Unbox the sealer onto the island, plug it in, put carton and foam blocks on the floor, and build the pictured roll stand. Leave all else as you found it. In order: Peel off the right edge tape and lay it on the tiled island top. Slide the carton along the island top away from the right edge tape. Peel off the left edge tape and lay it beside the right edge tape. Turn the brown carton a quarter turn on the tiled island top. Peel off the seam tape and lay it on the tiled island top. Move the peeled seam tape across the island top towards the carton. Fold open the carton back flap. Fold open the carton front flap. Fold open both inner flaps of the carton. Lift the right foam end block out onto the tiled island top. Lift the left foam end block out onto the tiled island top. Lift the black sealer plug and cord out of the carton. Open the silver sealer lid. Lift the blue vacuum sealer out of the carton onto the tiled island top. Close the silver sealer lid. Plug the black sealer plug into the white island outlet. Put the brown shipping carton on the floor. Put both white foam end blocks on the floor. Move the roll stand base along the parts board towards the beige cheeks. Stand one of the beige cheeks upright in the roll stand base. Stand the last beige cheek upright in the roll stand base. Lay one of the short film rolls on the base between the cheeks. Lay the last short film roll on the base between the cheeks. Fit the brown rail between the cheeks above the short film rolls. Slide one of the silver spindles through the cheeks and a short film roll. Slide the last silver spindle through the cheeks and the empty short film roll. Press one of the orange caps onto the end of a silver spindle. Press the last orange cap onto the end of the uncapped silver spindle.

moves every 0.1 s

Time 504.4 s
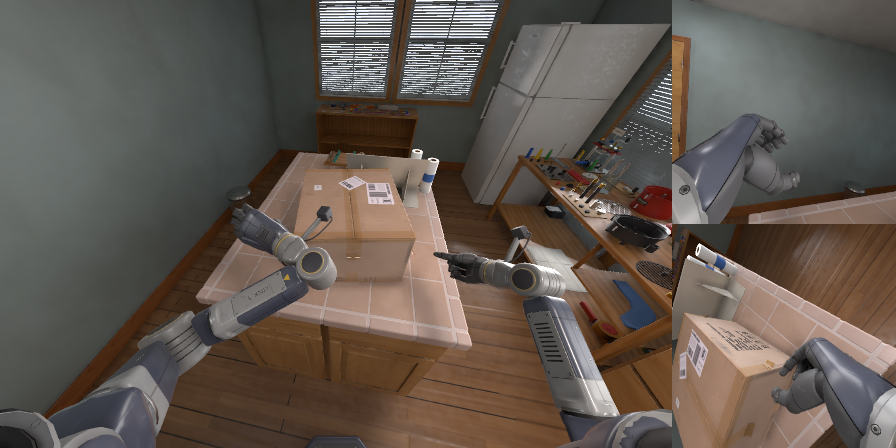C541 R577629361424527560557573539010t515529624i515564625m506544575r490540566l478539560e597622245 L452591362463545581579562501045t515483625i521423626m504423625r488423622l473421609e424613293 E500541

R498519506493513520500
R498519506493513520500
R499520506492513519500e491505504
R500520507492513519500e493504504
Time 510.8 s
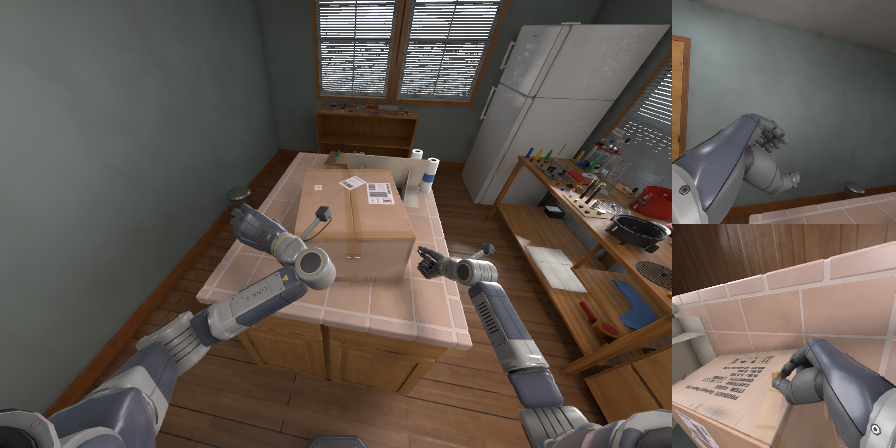C541 R574646382454515588534594502000t521542623i516554625m506545563r490543555l478542551e590625260 L451590362463545581579562501045t515483625i521423626m504423625r488423622l473421609e424613293 E500541

R510495500499500480500e507494505
R510494499499501481500e507494505
R511493499500501481500e505495505
R510492500500501481500e504495506
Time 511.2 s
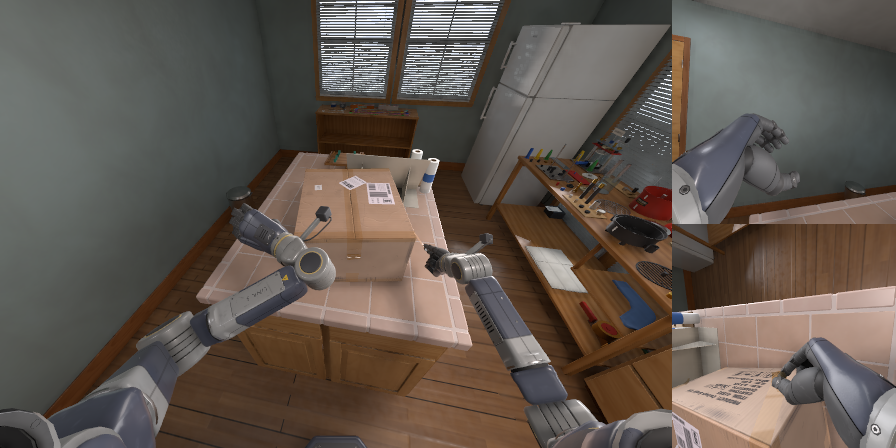C541 R579643382460526588559581502000t521543623i516554625m506545563r490543555l478542551e593623261 L451590362463545581579562501045t515483625i521423626m504423625r488423622l473421609e424613293 E500541

R509492500499501481500
R509491499499501481500
R509490499500501480500
R508490500500501480500
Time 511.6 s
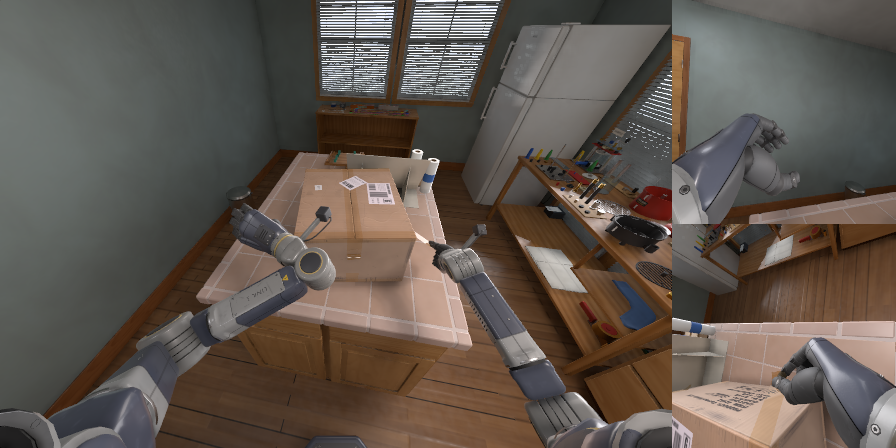C541 R582639382468535588577564502000t521543623i516555625m506545563r490543555l478542551e594621263 L451591362463545581579562501045t515483625i521423626m504423625r488423622l473421609e424613293 E500541

R507489499499501481500e505493508
R507489499499501481500e506492509
R506488500500501481500e504494509
R505488499500501481500e503495508
